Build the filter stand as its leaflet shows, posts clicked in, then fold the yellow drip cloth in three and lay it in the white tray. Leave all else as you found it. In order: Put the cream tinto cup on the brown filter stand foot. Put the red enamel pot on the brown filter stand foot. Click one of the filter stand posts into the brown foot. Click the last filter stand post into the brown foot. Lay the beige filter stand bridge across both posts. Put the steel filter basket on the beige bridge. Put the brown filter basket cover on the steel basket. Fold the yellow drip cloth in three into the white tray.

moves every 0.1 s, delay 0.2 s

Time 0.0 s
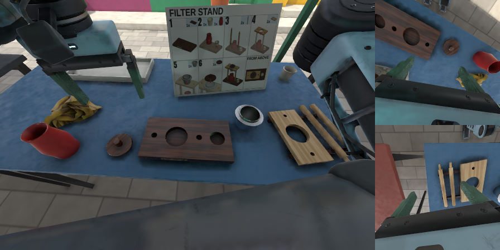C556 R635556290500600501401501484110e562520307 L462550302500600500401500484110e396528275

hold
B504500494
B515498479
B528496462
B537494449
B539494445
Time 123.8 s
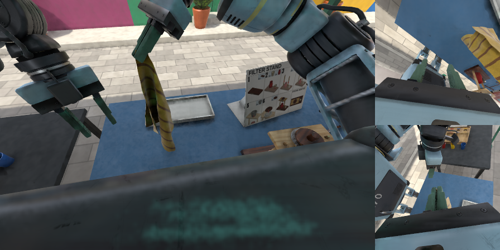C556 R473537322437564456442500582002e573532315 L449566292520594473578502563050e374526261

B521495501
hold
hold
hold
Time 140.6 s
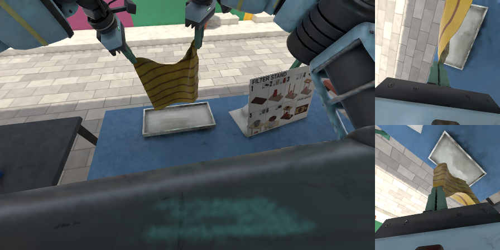C556 R513556378501599516451515414002e566522317 L451566369517594530522526406002e400526288

R509509507502485491500 L495500504499500507500
R508509506502485491500 L495500503499500508500
R508509506502484490500 L496500503499500507500
R508509506502485491500 L495500504499499507500
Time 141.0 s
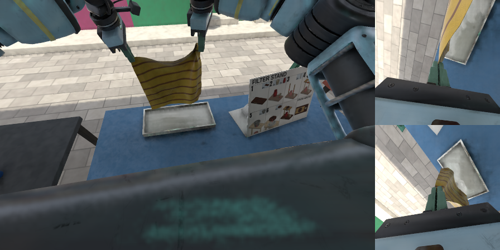C556 R516559381509597520472522407002e566523317 L449566371508596528520526406002e405524289

R506508506501487492500e500499500 L496499503498500506500
R506507505500489493500 L497499503499500505500
R505506504500490493500 L497500502499500505500
R504505504500492494500 L497500502499500504500
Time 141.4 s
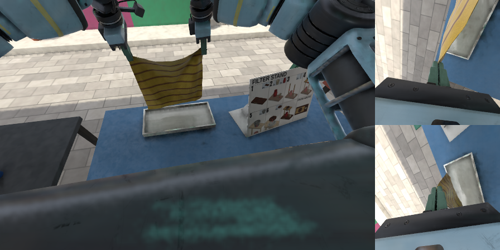C556 R520563383518595526499526404002e566524317 L447566372497597526517526405002e409522291

R503504503500494495500 L498500502499500503500
R503504502500495497500 L498500501500500503500
R502503501501496498500 L499500501
hold
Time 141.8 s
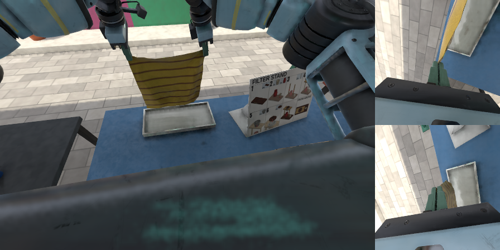C556 R522566385523593528512526404002e565524317 L446566373492597525516526405002e413522292

hold
hold
hold
hold
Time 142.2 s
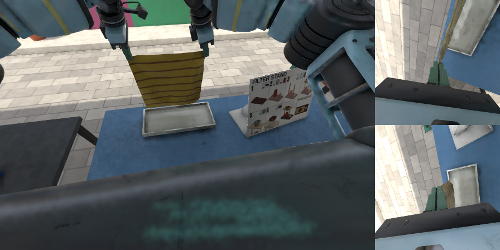C556 R522566385523593529515526405002e566524318 L446566373491596525515526405002e413522292

hold
L499500500
hold
hold
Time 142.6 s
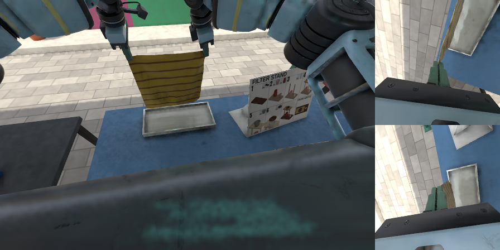C556 R522566385523593529515526405002e566524318 L446566373491596525515526405002e413522292

hold
hold
hold
hold
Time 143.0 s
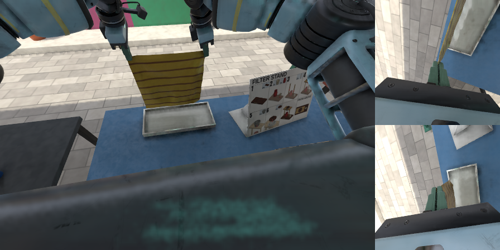C556 R522566385523593529515526405002e566524318 L446566373491596525515526405002e413522292

hold
hold
hold
R505509501 L504509501
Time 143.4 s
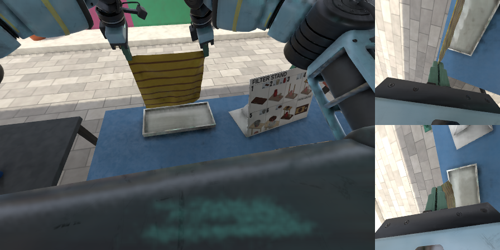C556 R522566385523593529515526405002e566524318 L446566373491596525515526405002e413522292

R510518501 L508519501
R512522498 L510524497
R510520493 L508521493
R507516487 L505517487e490502497
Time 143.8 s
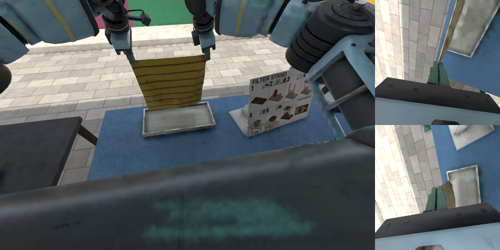C556 R525571385523593529515526405002e568526318 L448572373491596525515526405002e413524293

R504513483 L503514483
R504510482501500500500 L502511481501500501500
R504510480502500500500e519500497 L502511480502500501500
R504512478503500500500e520500496 L503512478503500501500
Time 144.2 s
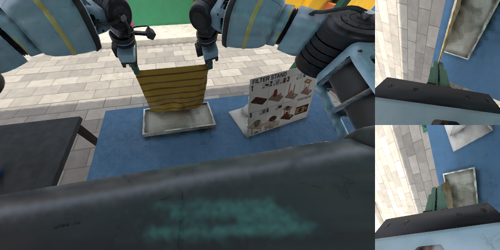C556 R527578379523593530515527405002e576530318 L450579367491596526515527405002e409525292

R505515475503500500500e520503496 L503515475503500501500
R505518474502500501500 L504518474502500500500
R504520475501500501500 L504521475501500500500
R504521476501500500500 L503522476
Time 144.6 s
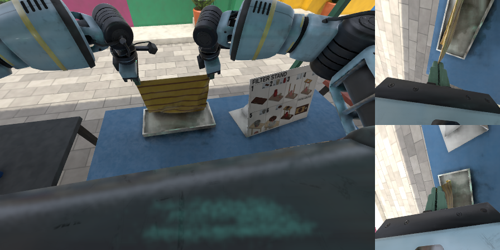C556 R529584369523591534515531406002e584530316 L452584357490595530515532406002e401526288

R504522476501500500500 L503523476501500501500
R504522477 L503523477
R504522480 L503522480
R502523495498500499500 L500523495498500499500
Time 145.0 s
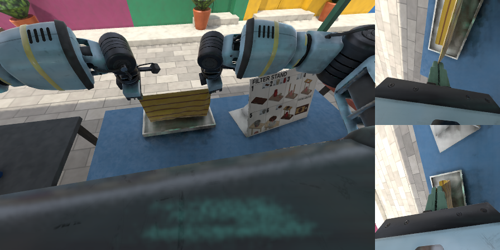C556 R531593358522591536515533407002e591535315 L454594346489594532514533407002e396529286

R499523511496500499500 L498523512496500499500
R496522522495500499500 L496522522494500499500
R496520526494500499500e482508506 L495519527494500500500
R496518527495500499500e480507505 L495517528495500500500e518510511
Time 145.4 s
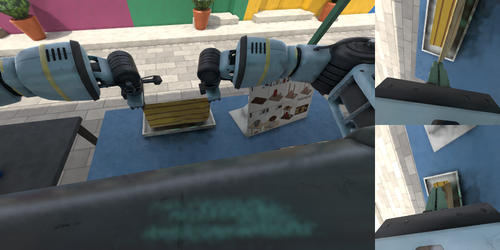C556 R531603358523592532515529406002e591540315 L454604346491596528515529406002e396534286

R496517527496499499500e478509505 L495517527496500499500e519510510
R495517528496499500500 L495516528497500499500
R495518528497500500500 L495518528497500500500
R496518528498500500500 L495517529
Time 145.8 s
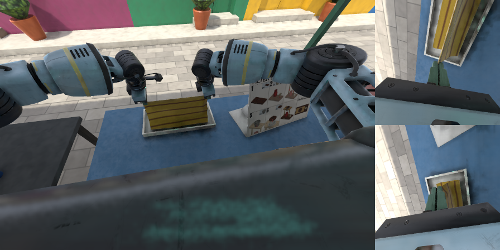C556 R529611370524594525515522404002e582544318 L452612358492598520515522404002e403540291

R496517528 L495516529499500500500
R495517528499500499500 L495516529
R496518526 L496516527500500500500
R498519511501499500500 L498518512501500500500
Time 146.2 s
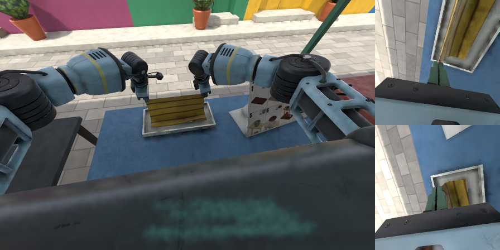C556 R527619382524595522515518403002e571550319 L450620370492598517516518403002e414546295

R501519494503499501500 L501520495503500500500
R503517481504500501500 L502518481504500501500
R505515474504500501500e527500499 L503515473504500501500
R505515473504500501500 L504515472504500501500
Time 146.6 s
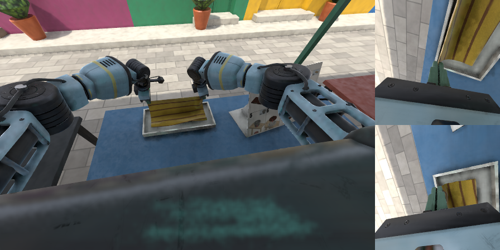C556 R527627384524594524515520403002e565555318 L450628372492598520516521403002e419552296

R505515474504500501500 L504517474503500501500
R504518475504500500500 L503518476503500501500
R504517478504500500500 L503518478504500500500
R504517480503500501500 L502517481504500500500
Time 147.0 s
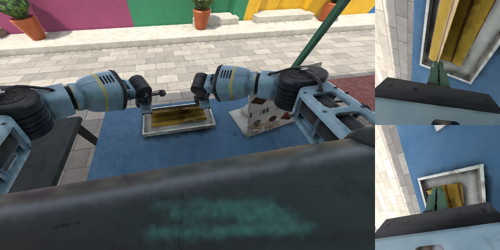C556 R529634372523593530515527405002e576556318 L452635360490596525515527405002e409553293

R503516482503500501500 L502516483503500501500
R503514485503500500500 L502513486503500501500
R502512487503500500500 L501512488503500501500
R502507493 L500507493
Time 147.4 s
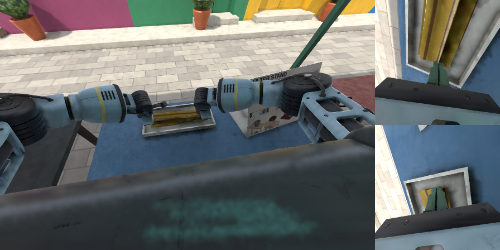C556 R530642364522591535515532407002e582560316 L453642352490595531515532407002e405555291

R501502498 L500502498
hold
hold
R500500500500500500516 L500500500500500500516
hold
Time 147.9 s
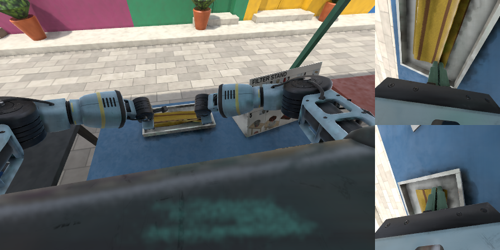C556 R530644361522590537515534407002e583562315 L453644349490594533515534407002e404557290

R500500500
hold
hold
R501498496e501495501 L501496496
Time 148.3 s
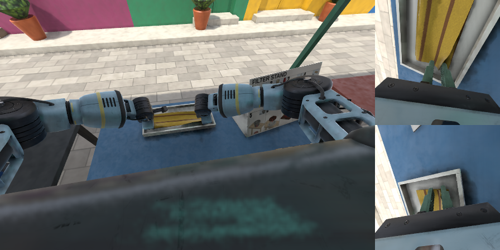C556 R530644361522590537515534407018e583562315 L453644349490594533515534407018e403557290

R502492491 L501491491
R501481490 L501481489
R501471491 L502471490
R501462493 L502463492e492475499
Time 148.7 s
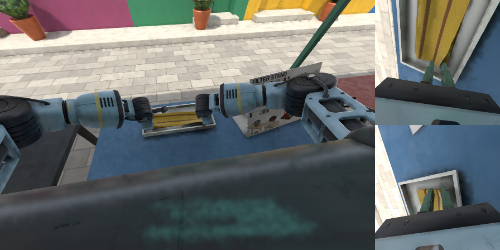C556 R531642359522590537515534407018e584560315 L453642347490594533515534407018e402555289

R501457494 L501459493
R502458495 L501458494
R501460495e507477499 L501460495
R501469496e504481500 L501469496
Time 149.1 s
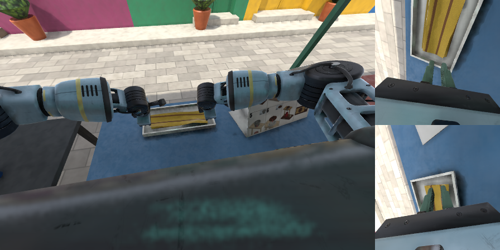C556 R531624355522590537515534407018e589552315 L454625343490594533515535407018e398546288

R500478498 L501478497
R500489498 L500489498
R500493500
L500500500
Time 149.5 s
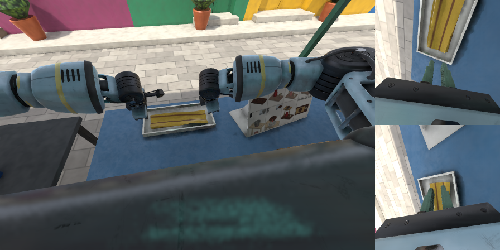C556 R531612353522590537515534407018e592544315 L454612342490594533515534407018e396538286

hold
L500500500
hold
hold
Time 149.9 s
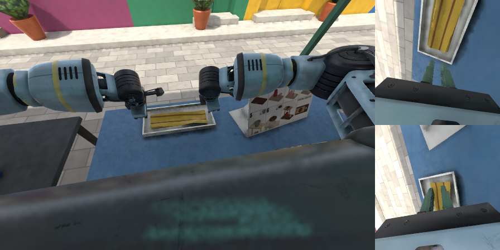C556 R531611353522590537515534407018e592543315 L454612342490594533515534407018e395537286

hold
hold
hold
hold
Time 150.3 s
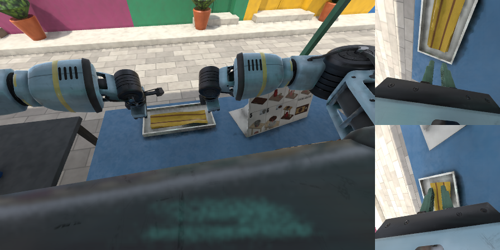C556 R531611353522590537515534407018e592543315 L454612342490594533515534407018e395537286

done
